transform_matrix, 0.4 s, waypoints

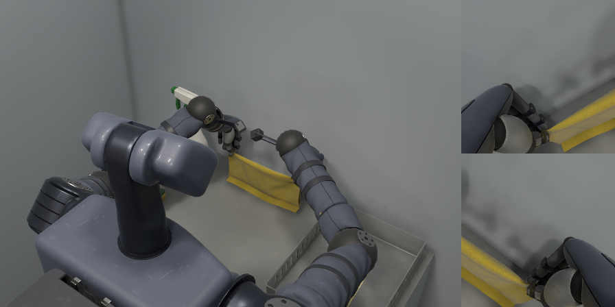R 671 73 926, 2 4 -100, 100 9 2, 0, tips 15 37 125, 21 50 126, 4 48 126, -12 47 121, -28 50 109. L 663 278 927, 3 -4 -100, -100 -6 -2, 0, tips 15 -38 125, 21 -50 126, 4 -49 126, -13 -47 121, -28 -49 110. Camera -337 -444 1943, 62 45 -64, 59 -81 -1
right matrix: -0.088 0.996 0.020 0.671 0.995 0.087 0.039 0.073 0.038 0.023 -0.999 0.926; gripper: 0.000; thumb: 0.015 0.037 0.125; index: 0.021 0.050 0.126; middle: 0.004 0.048 0.126; ring: -0.012 0.047 0.121; little: -0.028 0.050 0.109
left matrix: 0.059 -0.998 0.025 0.663 -0.998 -0.060 -0.036 0.278 0.038 -0.023 -0.999 0.927; gripper: 0.000; thumb: 0.015 -0.038 0.125; index: 0.021 -0.050 0.126; middle: 0.004 -0.049 0.126; ring: -0.013 -0.047 0.121; little: -0.028 -0.049 0.110

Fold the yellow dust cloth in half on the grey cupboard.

right matrix: -0.088 0.996 0.032 0.598 0.996 0.086 0.037 0.068 0.034 0.035 -0.999 0.918; thumb: 0.016 0.049 0.121; index: 0.021 0.044 0.124; middle: 0.004 0.045 0.125; ring: -0.012 0.046 0.121; little: -0.028 0.049 0.109
left matrix: 0.051 -0.998 0.039 0.589 -0.998 -0.052 -0.039 0.274 0.040 -0.037 -0.999 0.918; thumb: 0.016 -0.050 0.122; index: 0.020 -0.043 0.123; middle: 0.004 -0.045 0.124
